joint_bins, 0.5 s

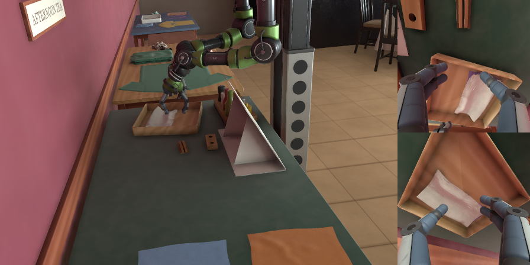R joints -24 -13 100 -39 -73 -92, 418 -139 131, 12 10 -99, -58 81 1, 60, tips 0 -39 146, 12 38 147, -12 38 146. L joints -29 -9 96 -23 -53 -142, 432 65 129, 1 0 -100, 100 0 1, 60, tips 0 39 146, 12 -38 147, -12 -38 147. Torso joints 840. Base. Camera 469 1630 743, -8 -90 -42, -99 12 -7

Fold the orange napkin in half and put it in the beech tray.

124 128 128 138 156 73 122 128 128 128 128 128 128 128 128 128 133 124 132 131 130 122 122 128 128 128 128 128 128 128 128 128 128 128 128 128
